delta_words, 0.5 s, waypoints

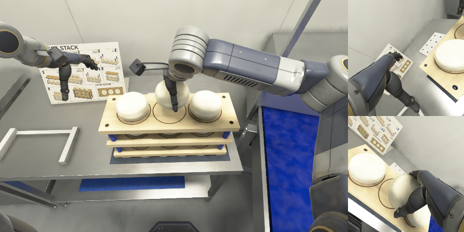R -7 385 390, 1 100 -4, -20 4 98, 96, tips 16 -13 122, 22 112 121, 4 108 125, -12 103 123, -28 102 104. L -302 368 427, 0 100 0, -29 0 -96, 96, tips 16 30 112, 21 -123 112, 4 -124 113, -12 -125 110, -29 -120 90. Base. Head 0 52. Camera 704, 0 79 62, 100 0 0

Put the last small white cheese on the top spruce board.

R left 10 down 44 away 9 ccw 1 close 3t496518502i498469507m501486501r502493501l500500500 L near 1i500500500m500500500r500500500l500500500 B500500500 E501500
